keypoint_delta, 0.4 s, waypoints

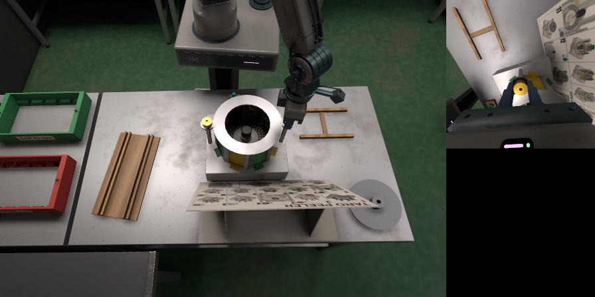R 170 649 396, 0 100 0, -22 0 -98, 27. Base. Camera 848, -2 90 43, 100 3 0

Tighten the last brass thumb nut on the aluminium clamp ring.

R501499502521500469475500530 B500500500
